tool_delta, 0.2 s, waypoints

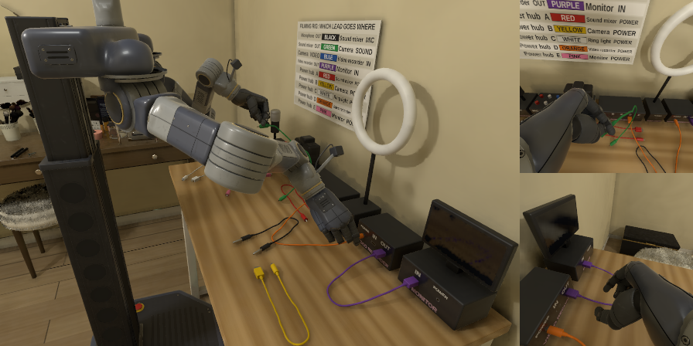R 220 462 629, 48 87 15, 29 0 -96, 17, tips 15 24 124, 15 69 125, 6 43 74, -10 40 66, -21 39 59. L 21 289 977, 39 78 -49, -77 -1 -64, 0, tips 10 -57 116, 20 -33 115, 6 -46 63, -10 -42 56, -22 -42 51. Base. Camera 567, 0 43 91, 100 0 0

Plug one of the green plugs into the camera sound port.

R500500500t501500500i500500500m500500499r500500500l500500500 L489504534510496489500t507498500i499495503m500501499r500500500l501500501 B500500500
